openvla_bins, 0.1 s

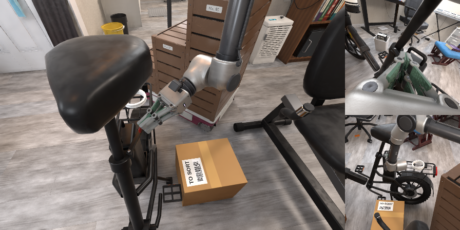R -76 29 454, -72 69 -12, -63 -56 54, 0. Camera 1010, -1 -67 -74

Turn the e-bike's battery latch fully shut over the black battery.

125 128 128 128 128 127 1
